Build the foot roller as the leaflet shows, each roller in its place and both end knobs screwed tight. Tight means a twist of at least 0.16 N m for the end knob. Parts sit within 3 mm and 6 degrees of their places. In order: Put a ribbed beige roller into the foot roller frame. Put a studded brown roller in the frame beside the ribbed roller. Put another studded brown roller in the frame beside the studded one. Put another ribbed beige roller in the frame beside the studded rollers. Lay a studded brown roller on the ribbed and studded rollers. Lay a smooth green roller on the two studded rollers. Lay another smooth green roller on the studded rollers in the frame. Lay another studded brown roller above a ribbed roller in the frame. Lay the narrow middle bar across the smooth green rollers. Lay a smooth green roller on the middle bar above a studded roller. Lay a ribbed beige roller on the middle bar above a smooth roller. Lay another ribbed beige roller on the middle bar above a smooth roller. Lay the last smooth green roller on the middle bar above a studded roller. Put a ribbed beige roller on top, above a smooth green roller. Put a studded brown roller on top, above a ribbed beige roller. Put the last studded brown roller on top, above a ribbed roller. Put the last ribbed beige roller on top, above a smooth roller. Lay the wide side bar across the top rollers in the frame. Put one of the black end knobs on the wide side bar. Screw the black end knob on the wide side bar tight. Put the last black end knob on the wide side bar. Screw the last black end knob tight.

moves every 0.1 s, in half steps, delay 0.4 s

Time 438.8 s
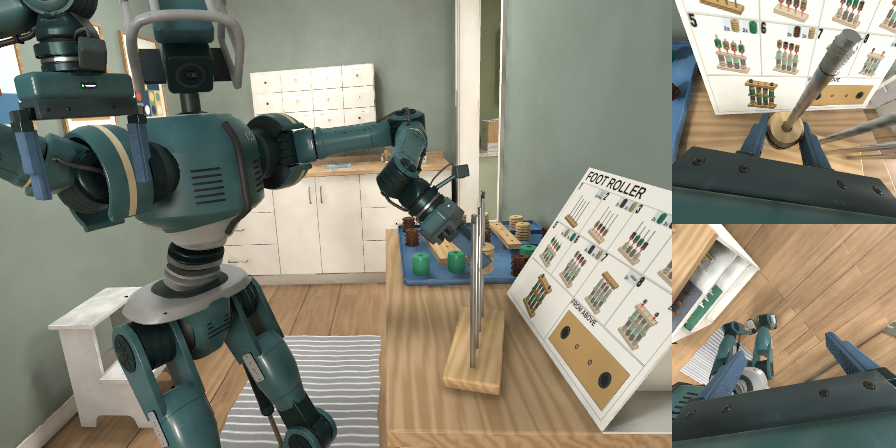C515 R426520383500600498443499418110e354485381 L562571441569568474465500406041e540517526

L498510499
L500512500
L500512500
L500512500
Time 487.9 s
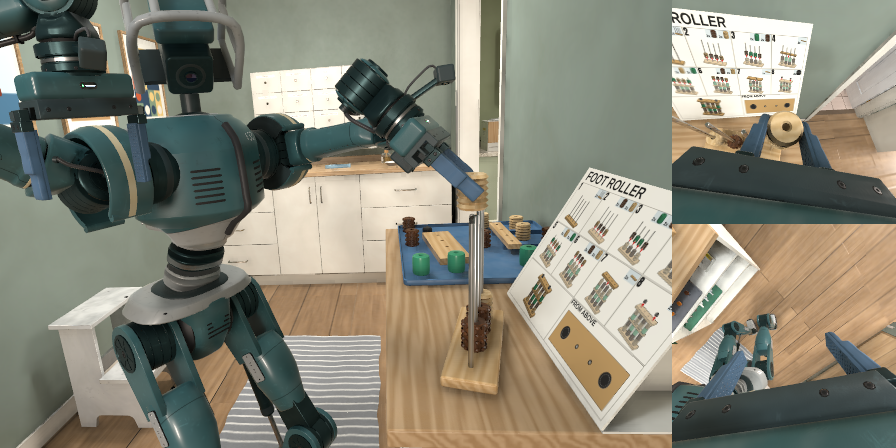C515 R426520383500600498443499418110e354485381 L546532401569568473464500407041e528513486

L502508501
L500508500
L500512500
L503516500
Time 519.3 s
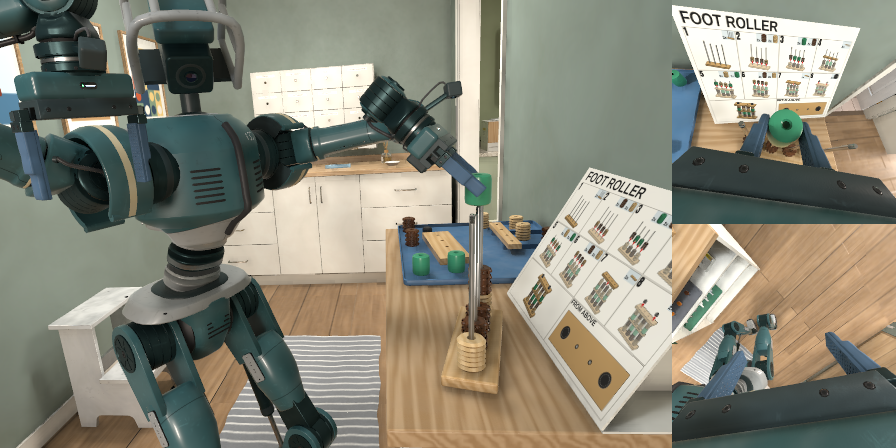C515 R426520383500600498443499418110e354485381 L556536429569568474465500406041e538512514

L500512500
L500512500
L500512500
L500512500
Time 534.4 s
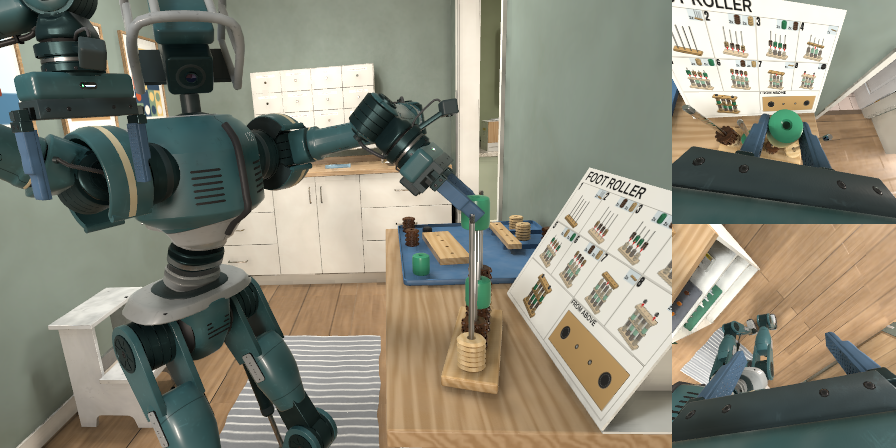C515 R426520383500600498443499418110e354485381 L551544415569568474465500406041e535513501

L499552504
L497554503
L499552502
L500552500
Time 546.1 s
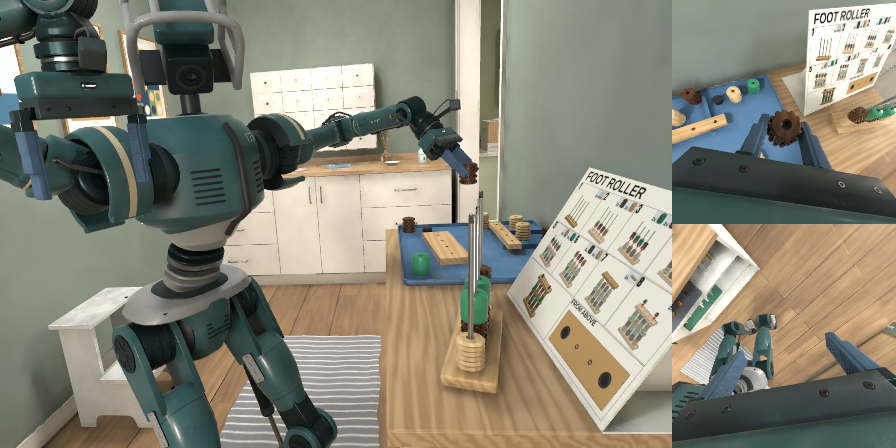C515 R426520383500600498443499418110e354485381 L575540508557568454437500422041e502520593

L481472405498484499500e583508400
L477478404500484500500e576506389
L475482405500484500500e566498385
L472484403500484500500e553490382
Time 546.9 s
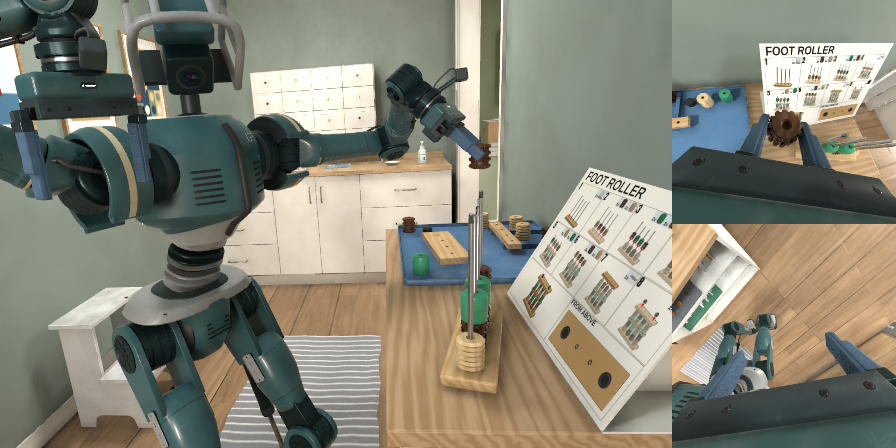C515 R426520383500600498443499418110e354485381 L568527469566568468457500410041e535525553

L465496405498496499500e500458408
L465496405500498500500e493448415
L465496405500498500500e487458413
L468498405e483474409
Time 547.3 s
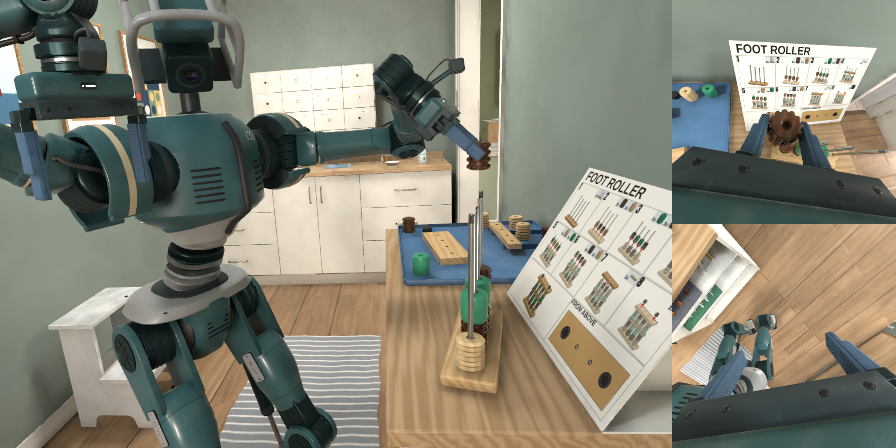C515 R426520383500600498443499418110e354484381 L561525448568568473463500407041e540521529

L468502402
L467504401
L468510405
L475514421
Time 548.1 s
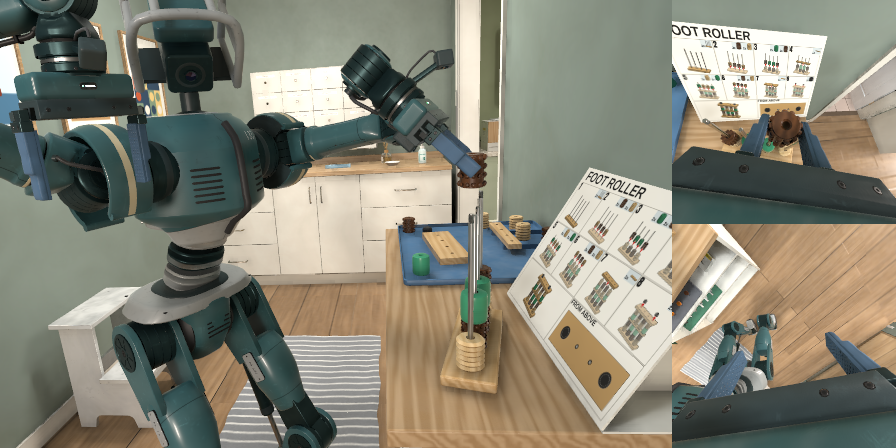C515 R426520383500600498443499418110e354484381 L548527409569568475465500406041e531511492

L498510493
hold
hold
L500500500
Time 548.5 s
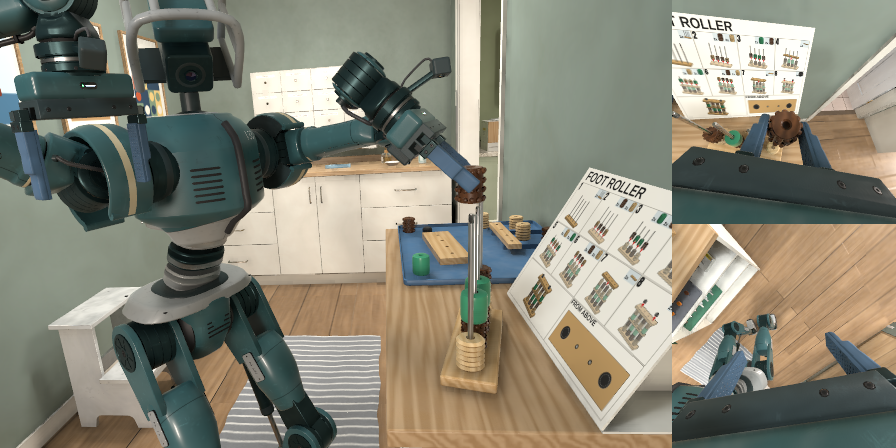C515 R426520383500600498443499418110e354484381 L545530402569568474465500406041e528512486

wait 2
L502502501
L503506500
L503508500
L503508500
L500508500
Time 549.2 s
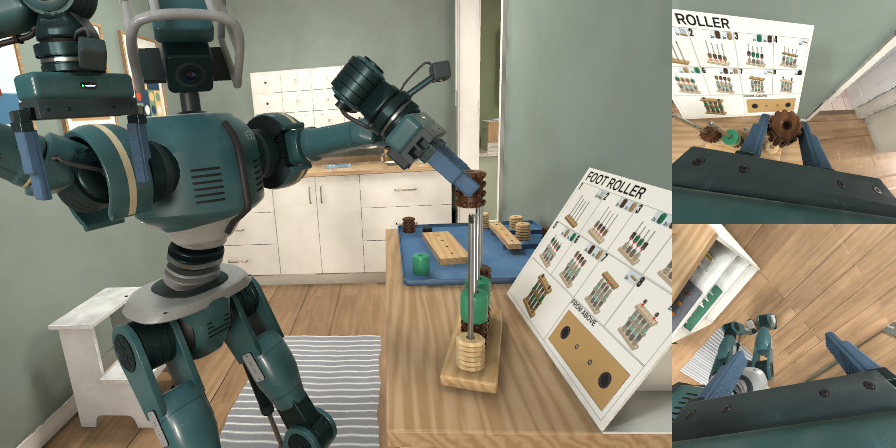C515 R426520383500600498443499418110e354484381 L545530402569568474465500406041e528512486

L500510500
L500510500
L500510500
L500510500
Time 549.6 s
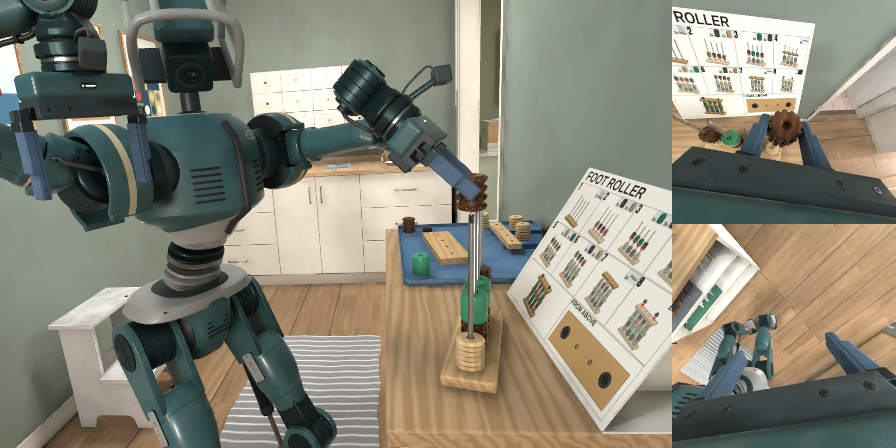C515 R426520383500600498443499418110e354484381 L546532402569568474465500406041e528513486

L500512500
L500512500
L500512500
L501512498
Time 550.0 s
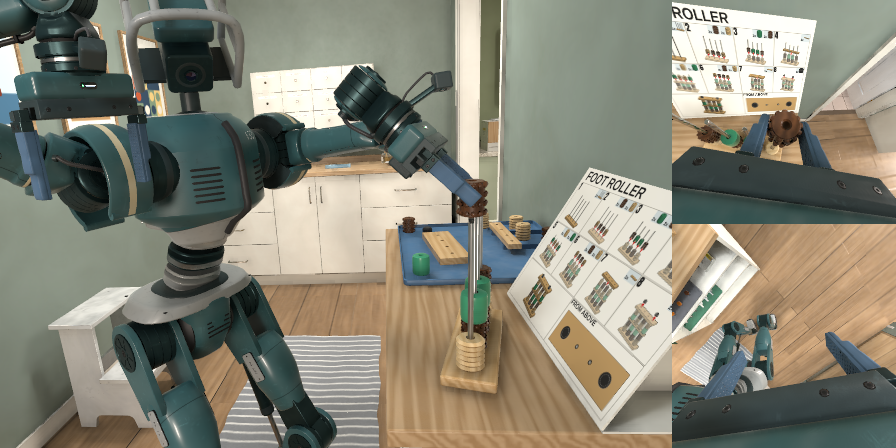C515 R426520383500600498443499418110e354484381 L546534402569568474465500406041e528514486

L501512498
hold
L500502500
hold
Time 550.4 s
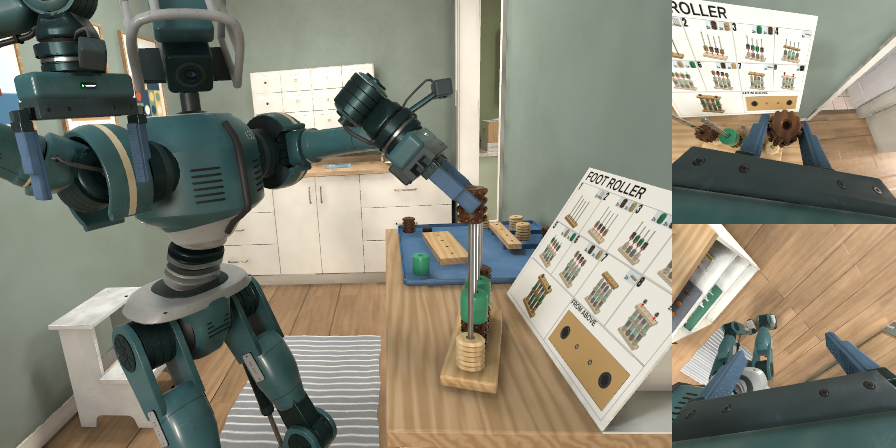C515 R426520383500600498443499418110e354484381 L546536402569568474465500406041e528515487

hold
L499510502
L499522502
L499536502
L498544499
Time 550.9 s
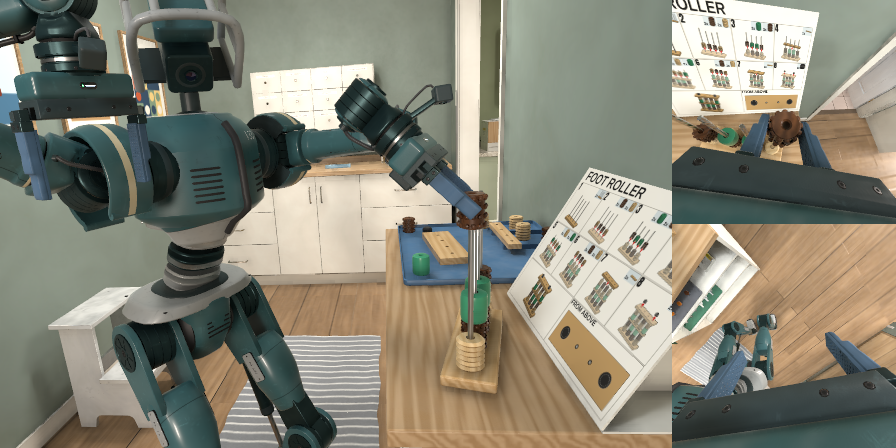C515 R426520383500600498443499418110e354484381 L546538402569568474465500406041e529516486

L500548500
L502550501
L500548503
L500548500
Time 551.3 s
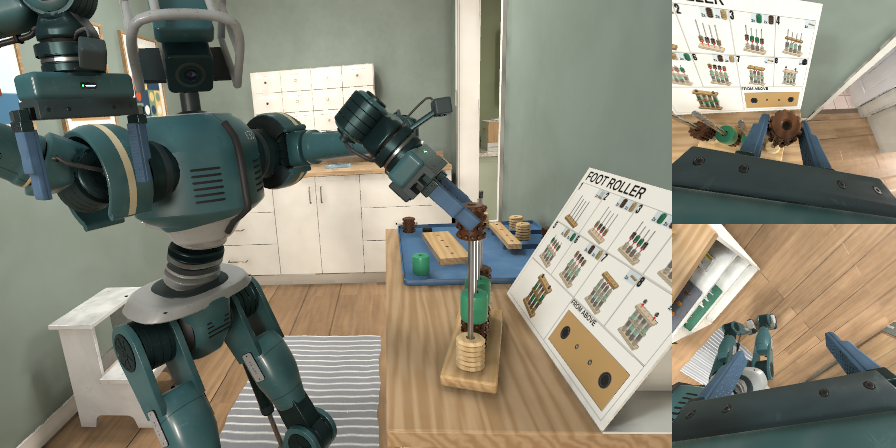C515 R426520383500600498443499418110e354484381 L546544402569568474465500406041e529520487

L500550500
L502550501
L500546503
L500544500
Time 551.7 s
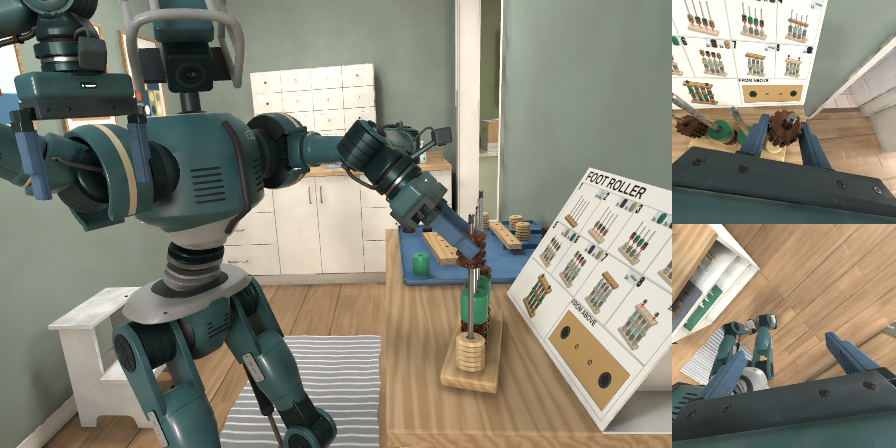C515 R426520383500600498443499418110e354484381 L546555402569568474465500406041e530525488

L500544500
L498546499
L498546499
L498548499
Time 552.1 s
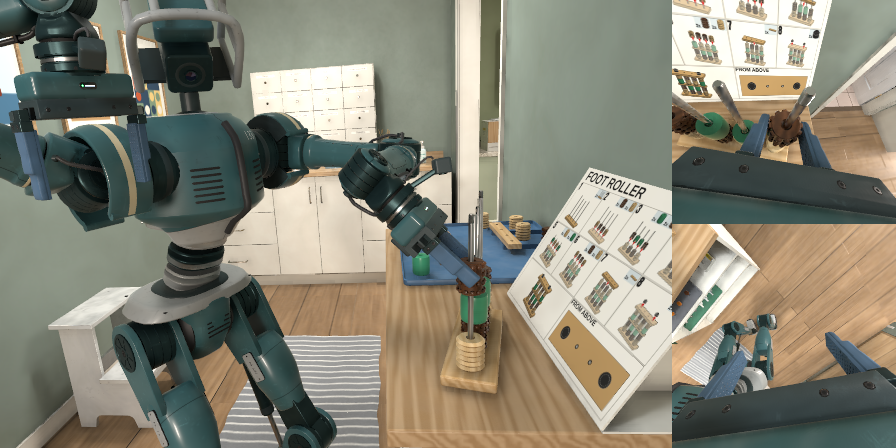C515 R426520383500600498443499418110e354484381 L546565402569568474465500406041e530530488

L500542497
L498532499
L500522500
L502514501
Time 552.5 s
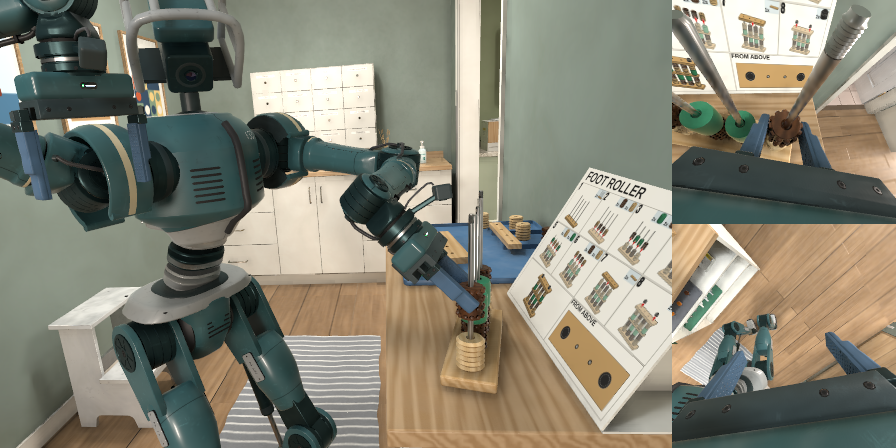C515 R426520383500600498443499418110e354484381 L546574402569568474465500406041e529535488

hold
hold
L500500500
hold
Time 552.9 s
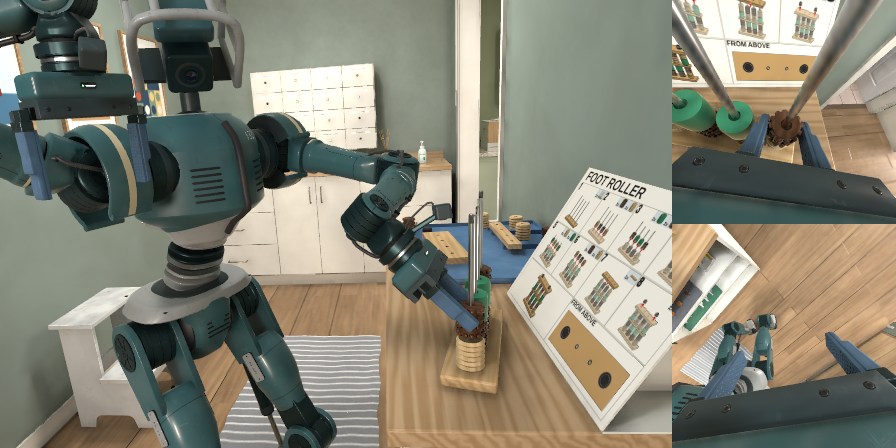C515 R426520383500600498443499418110e354484381 L546580402569568474465500406041e528538488

L500500500500500500514
L500500500500500500506
L499500502
L495496503
L486492507
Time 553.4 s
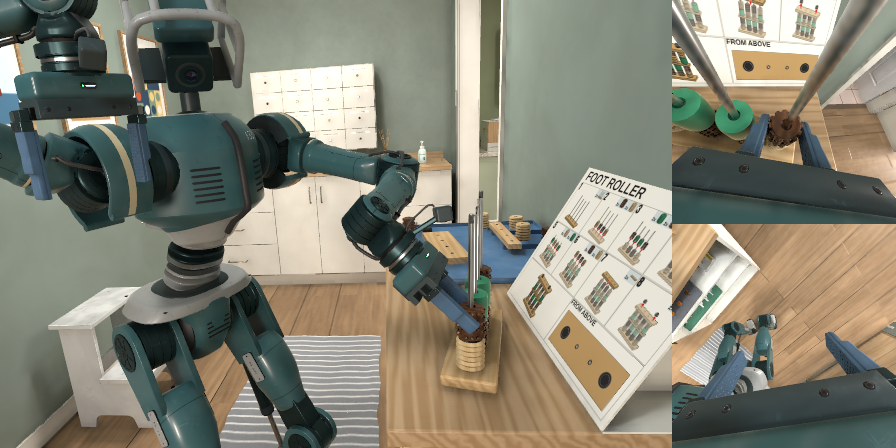C515 R426520383500600498443499418110e354484381 L546580402569568474465500406047e528538488

L474486509
L463482513
L456478515
L457480516e503480497
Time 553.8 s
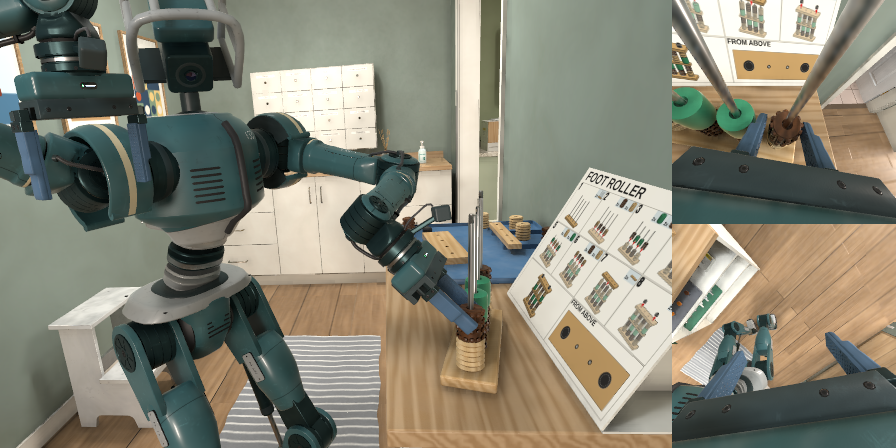C515 R426520383500600498443499418110e354484381 L545579402569568474465500406047e528538488

L472488511e503480497
Le501490498
hold
hold
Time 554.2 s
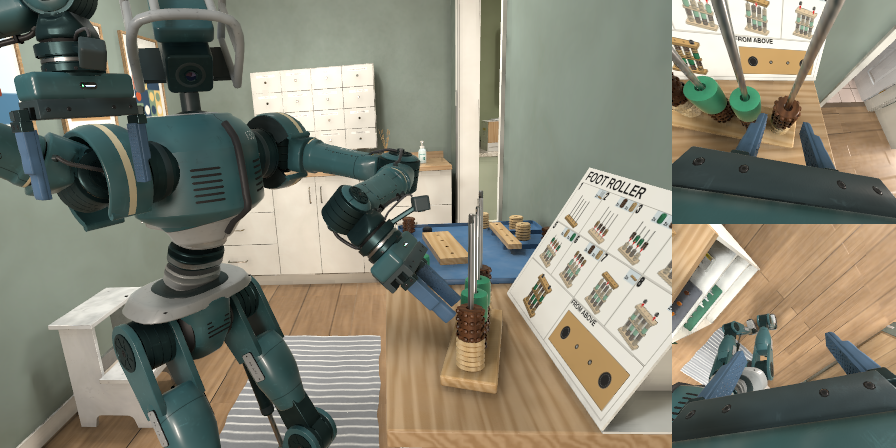C515 R426520383500600498443499418110e354484381 L536575406569568474465500406047e529536488

L499490520
L499480541e520474532
L505476568500502500500e531460556
L512476584500504500500e536466578
L522480595502506501500e536480599
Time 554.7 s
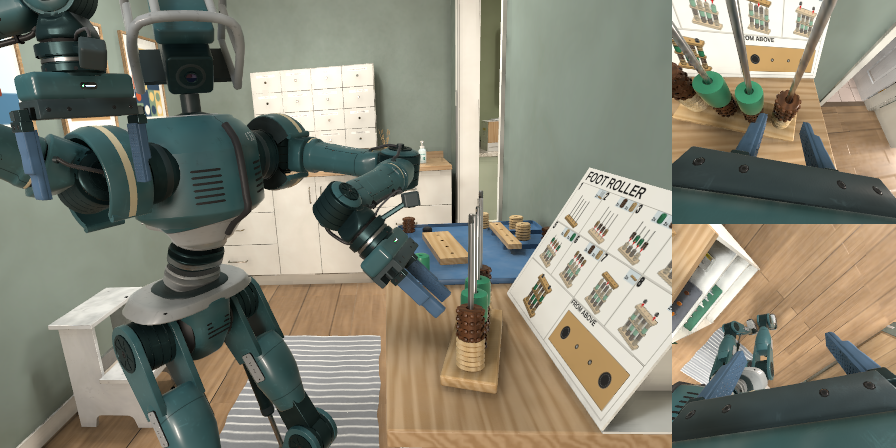C515 R426520383500600498443499418110e354485381 L535575406569568474465500406047e529534488

L532480593500508503500
L540488595502510504500
L545490596503512503500
L545490596503512503500
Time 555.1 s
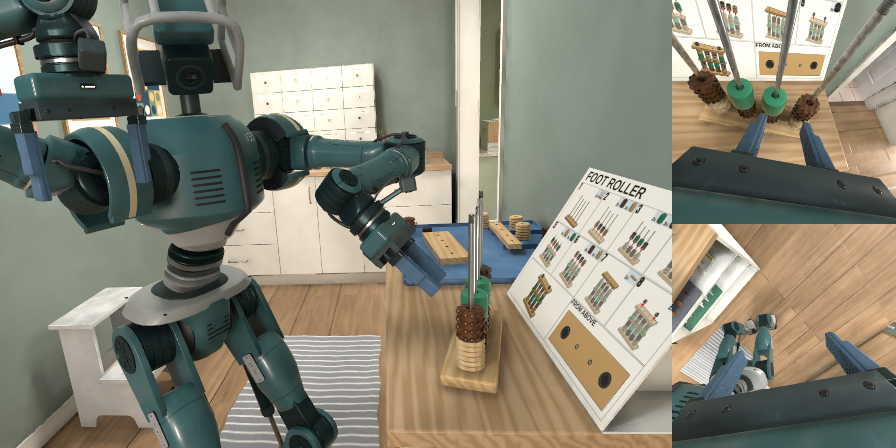C515 R426520383500600499443499418110e354484381 L536569421568567472463499407047e537527504

L542492593502512504500
L543496592503514505500
L543502589505516507500
L543504589505516507500
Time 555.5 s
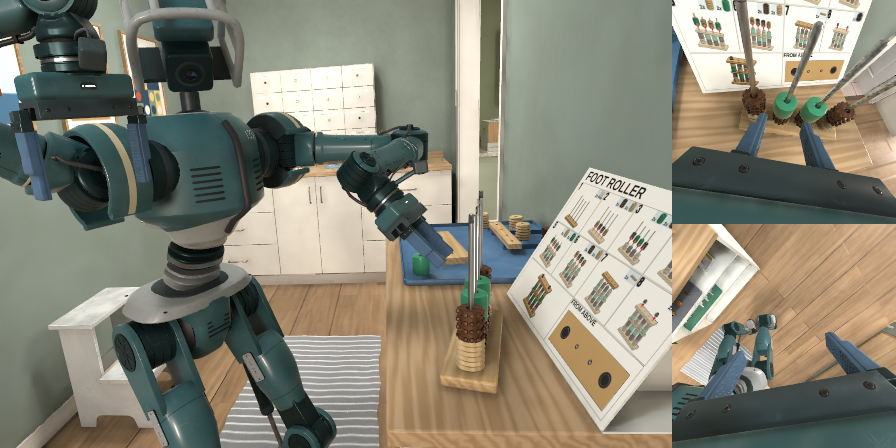C515 R426520383500600499443499418110e354484381 L544567439565569468456500410047e540526523

L544506587506518508500
L544506587507520511500
L548506591508520512500
L548506591511522512500
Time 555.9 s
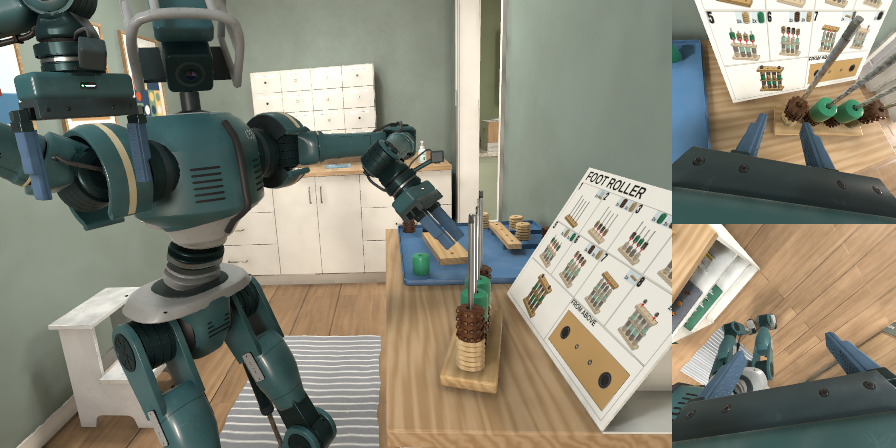C515 R426520383500600499443499418110e354484381 L553566458559572463447500415047e536525551

L547506590512524513500
L541506590514524514500
L538508591517526514500
L536510594518526513500
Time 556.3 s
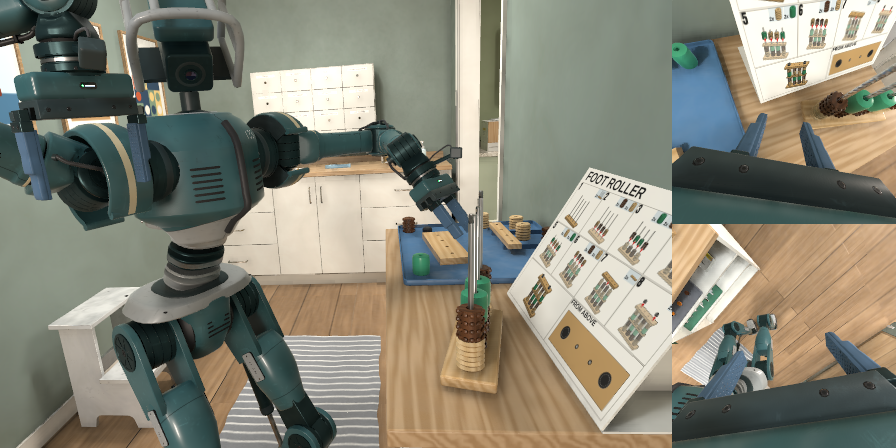C515 R426520383500600499443499418110e354484381 L564568478547578459435499424047e522524576

L533514597520528514500
L527514601520528514500
L522512603521528513500
L518512605522528511500
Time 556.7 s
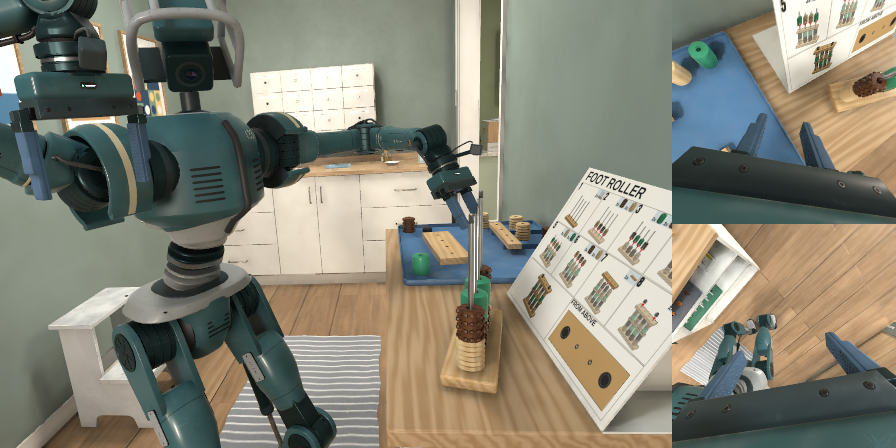C515 R426520383500600498443499418110e354484381 L573569497531587461422500437047e515523583

L520514606523528509500
L524518604522526508500
L525518603522526508500
L520518603520526507500
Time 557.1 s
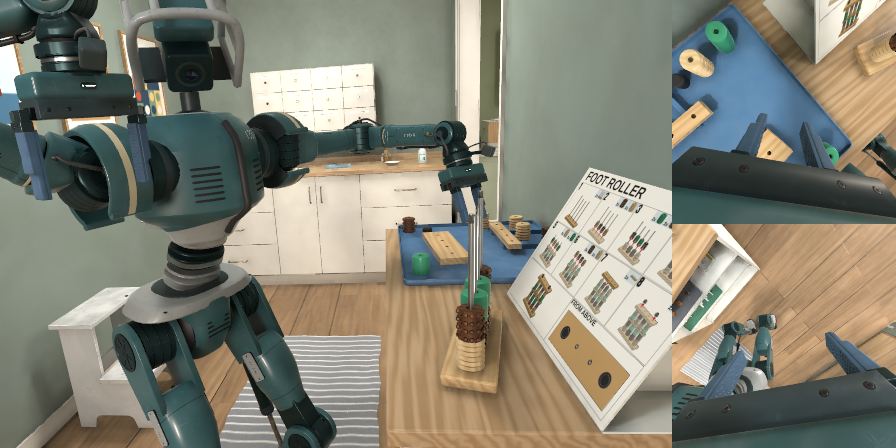C515 R426520383500600498443499418110e354484381 L578571516517593468413499451047e513523585

L513520608520526504500
L509524610520526504500
L508526604519524503500
L509526592514520502500
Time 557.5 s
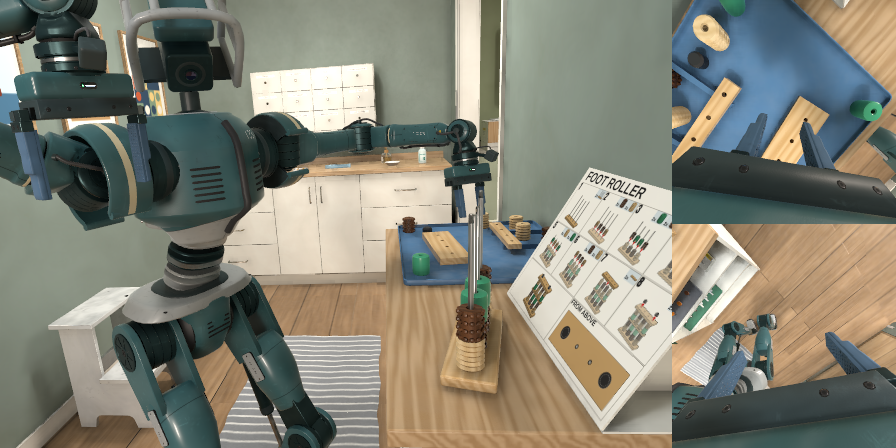C515 R426520383500600498443499418110e354484381 L583575540505598482404499471047e513523585

L509522579511518499500
L509516557508514499500
L507512538506508500500
L504506517503504500500
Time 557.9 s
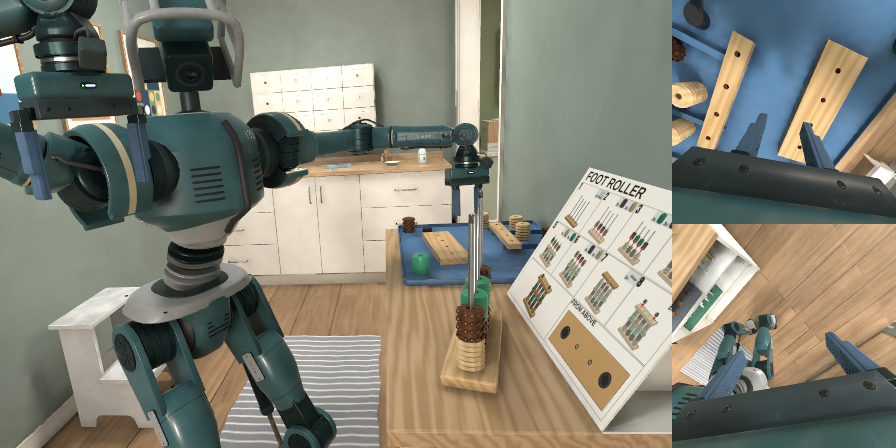C515 R426520383500600498443499418110e354484381 L585580562500600494401499489047e512524586

hold
L500500500
hold
hold
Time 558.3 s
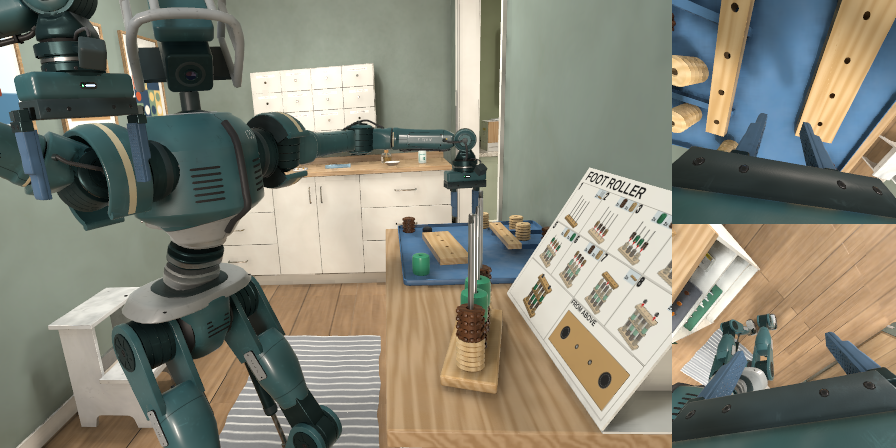C515 R426520383500600498443499418110e354484381 L587583572500600499400500497047e512524586

B503505495
B507513486
B512522477
B515526472
B515527470
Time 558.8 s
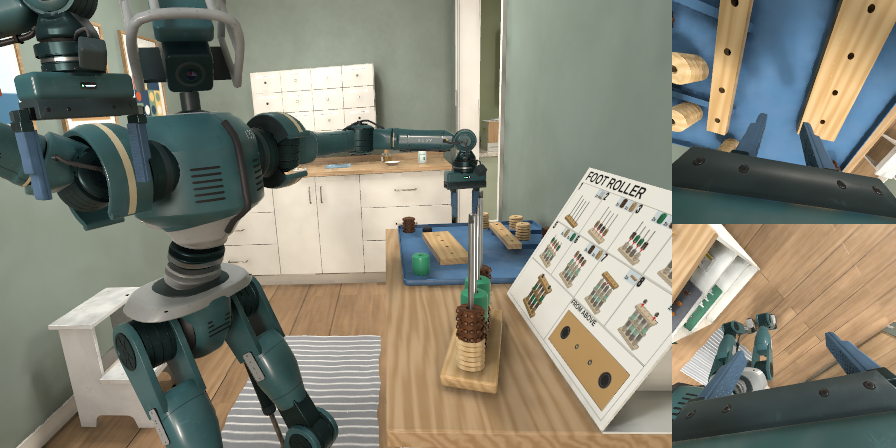C515 R426520383500600498443499418110e354484381 L587583572500600499400500498047e513524586

B513524473
B510518481
B505509491
hold
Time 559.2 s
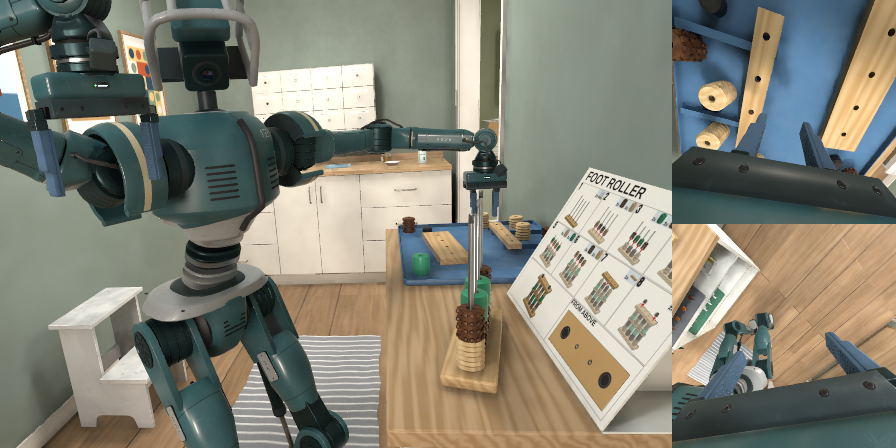C515 R428520387500600498437499422110e356484389 L602584566500600499400500504047e526524584

hold
hold
hold
hold
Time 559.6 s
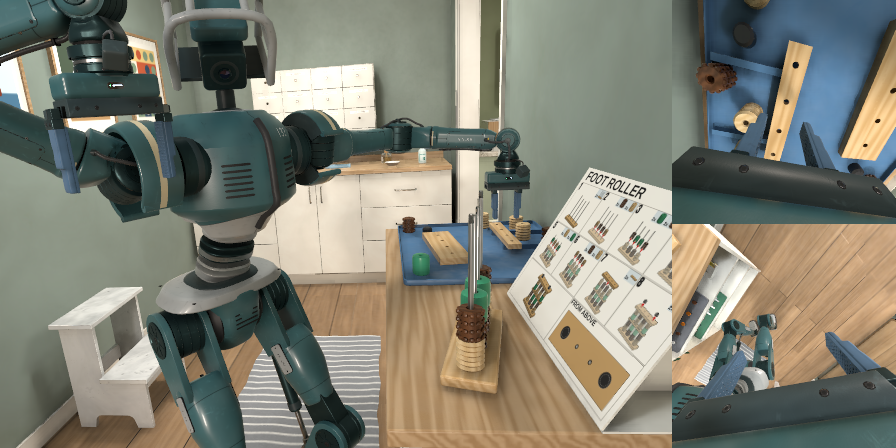C515 R430520390500600498434499425110e358484397 L612584560500600499400500509047e539524581

hold
L500510500
L502522501
L503532500
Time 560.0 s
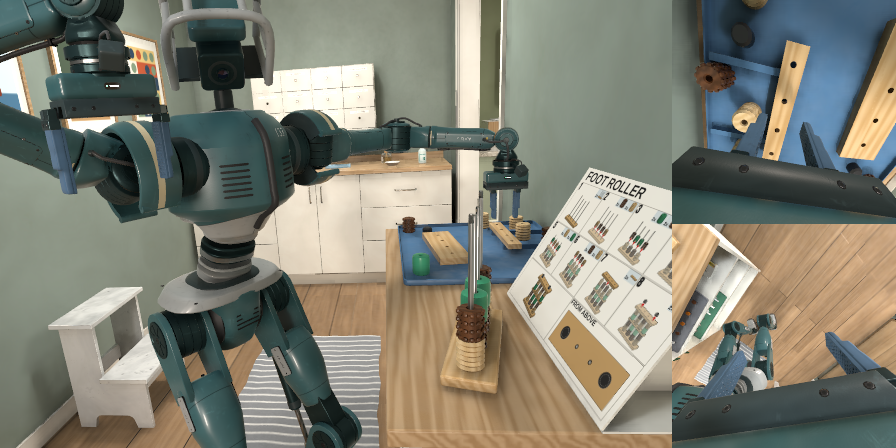C515 R430520390500600498434499425110e358484396 L611584560500600499400500509047e539524581

L503536500
L503542500
L500544500
L498538499
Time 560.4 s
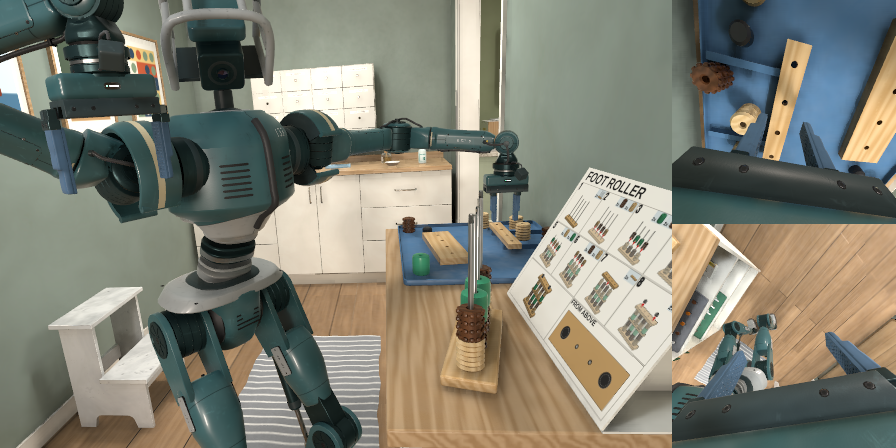C515 R430520390500600498434499425110e358484396 L612587560500600499400500509047e539524581

L498526499
L500516500
L499510502
L500506500
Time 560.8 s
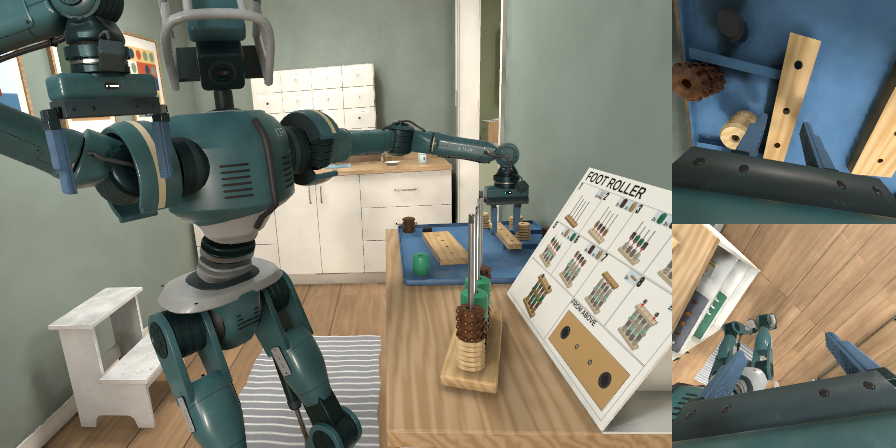C515 R430520390500600498434499425110e358484396 L612596560500600499400500509047e541526580

hold
hold
hold
L502500501500500500491
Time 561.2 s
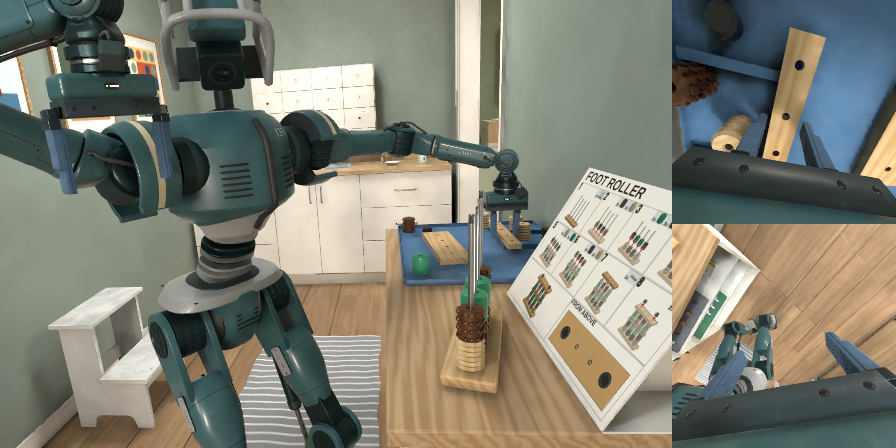C515 R430520390500600498434499425110e358484396 L612598560500600499400500509047e541526579

L503500500500500500460
L503500500500500500460
L500500500500500500462
hold
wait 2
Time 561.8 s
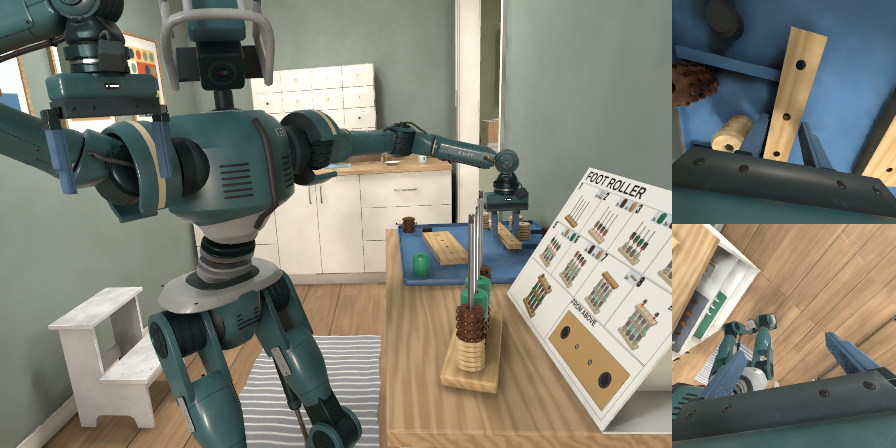C515 R430520390500600498434499425110e358484396 L612599560500600499400500509034e541526579

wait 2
L500486500
L501472498
L501454498
L500442497
L492424494
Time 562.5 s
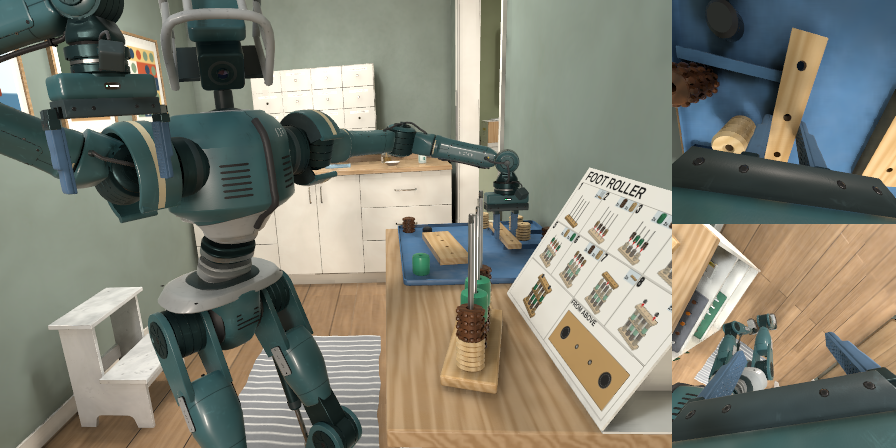C515 R430520390500600498434499425110e358484396 L612599560500600499400500509033e541526579

L485410484
L476406472500502500500
L471410460
L462422449502504501500
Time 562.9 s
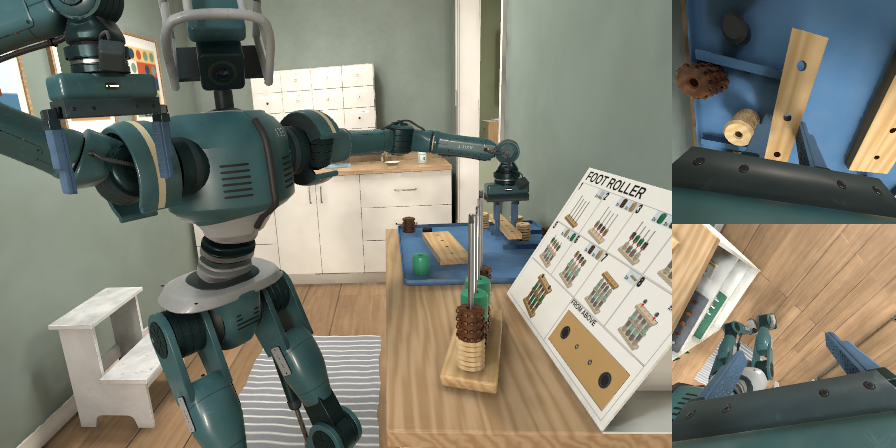C515 R430520390500600498434499425110e358484396 L612588560500600499400500509033e539524581

L453430441
L451436434499504502500
L455436430499506502500
L457438424499506502500
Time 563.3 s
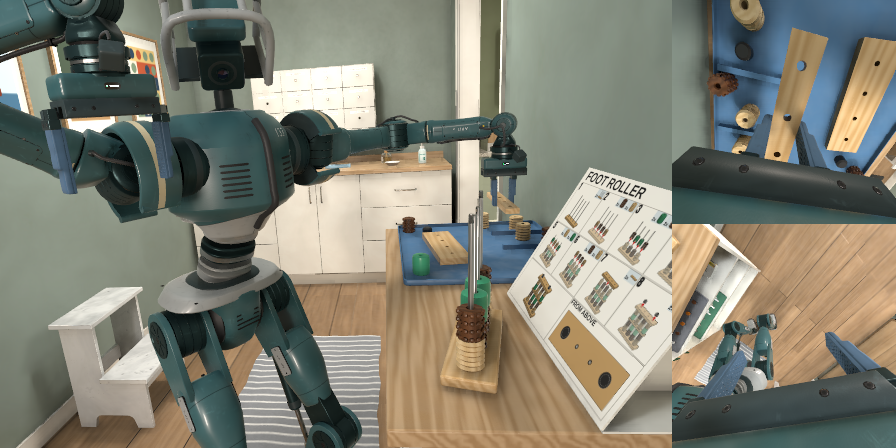C515 R430520390500600498434499425110e358484396 L607569553500600500400500510033e537523583

L458442420499506502500
L459448418500506500500
L459452418500506500500
Re500500500 L455456420499506502500e528486464
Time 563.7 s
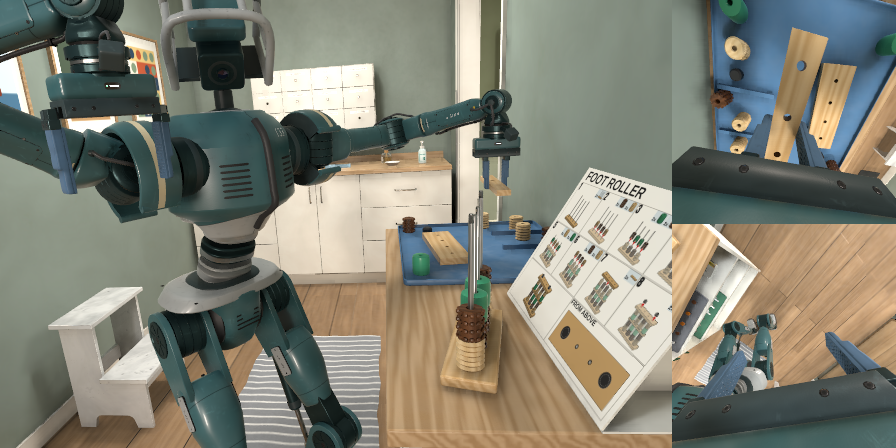C515 R430520390500600498434499425110e358484396 L597555540500600500401500514033e538522582

L454456421499506502500e524474465
L455460420500506500500e525468461
L458468414500506500500e527468452
L460472408500506500500
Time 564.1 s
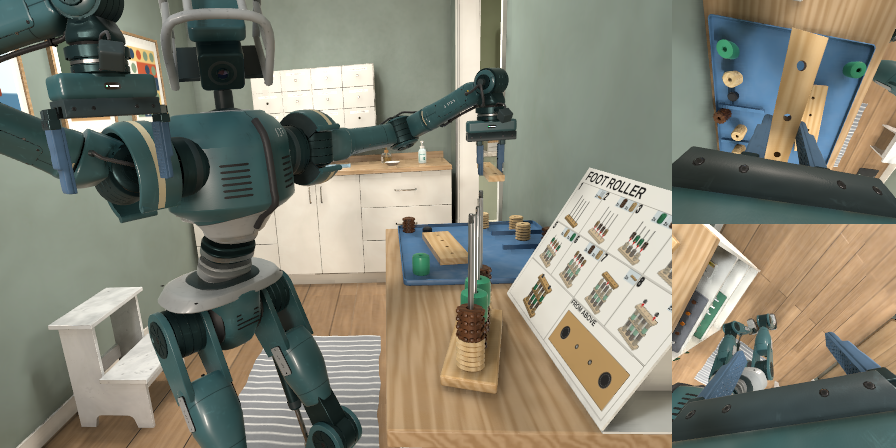C515 R430520390500600498434499425110e358484396 L588544523500600500402500517033e544520575

L463472405499506502500
L464476404499506502500e525456434
L465480402499506502500e516442435
L467480403500504500500e512442434
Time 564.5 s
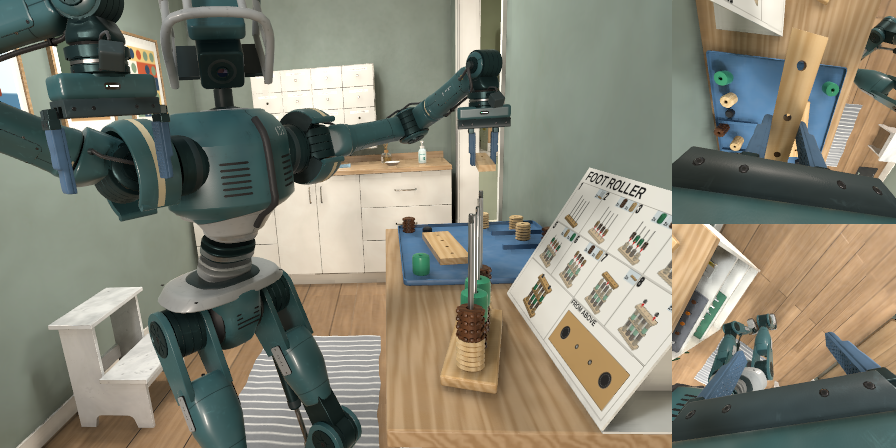C515 R430520390500600498434499425110e358485396 L578537505500600500402500522033e550514565

L468484405500506500500e513456427
L470484403498506499500e508458423
L468486402498506499500e499456421
L465486399500506500500e497460414
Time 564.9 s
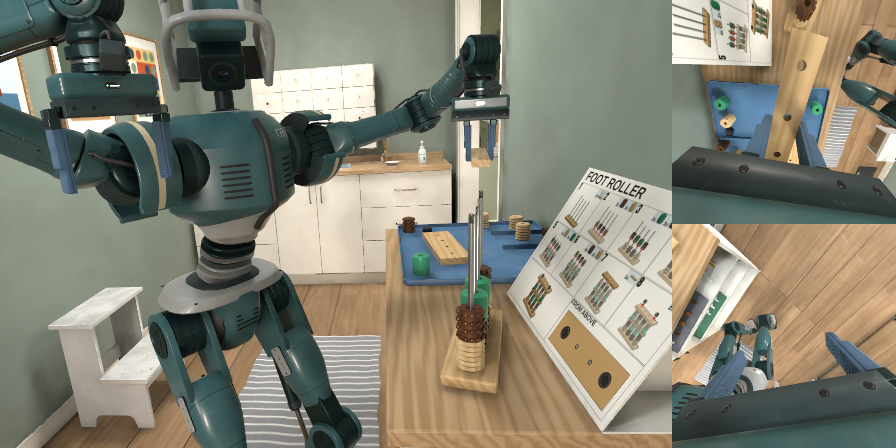C515 R430520390500600498434499425110e358484396 L571532485499600500403500526033e554504551

L466492398e497472408
L471496399497504500500e493482410
L474500401497504500500
L472498400500506500500
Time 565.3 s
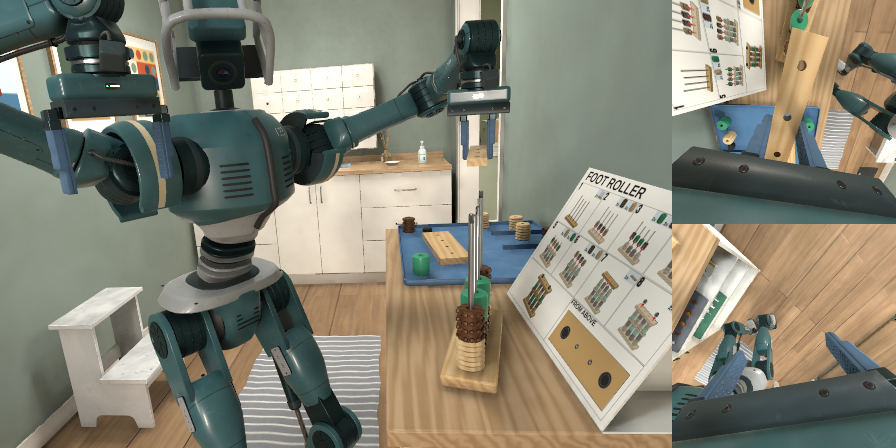C515 R430520390500600498434499425110e358484396 L564529465500600500404500530033e555495534

L472500397
L470506396498504499500
L471514402
L480526425498502499500
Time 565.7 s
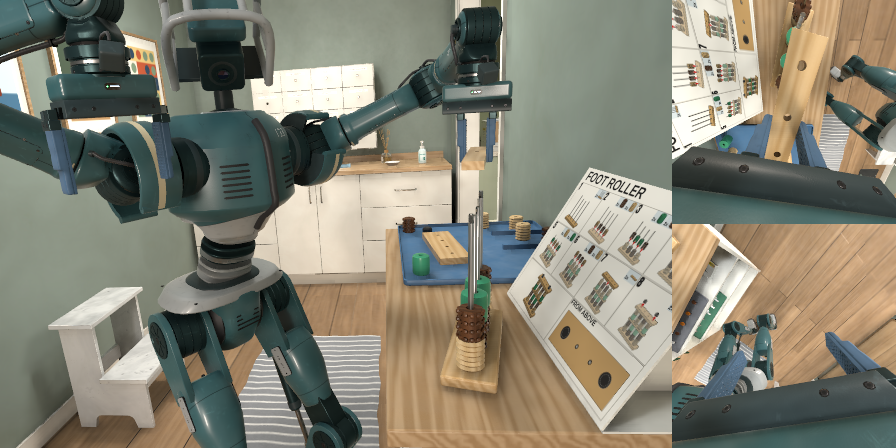C515 R430520390500600498434499425110e358484396 L557528444499600500405499532033e552492514

L491536453
L498538480
L501532496
L502520501
